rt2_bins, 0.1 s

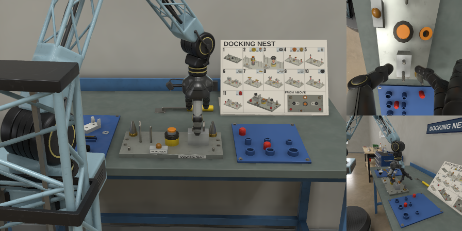R 549 -330 80, 1 0 -100, 100 9 1, 53, tips 0 -39 175, 30 122 159, 0 37 178, -30 125 157. Base. Camera -911 -462 750, 91 13 -40, 14 -99 -1

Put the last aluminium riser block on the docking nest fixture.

0 130 142 138 128 128 121 166 128 128 128 128 129 127 128 128 128 128 128 128 128 128 128
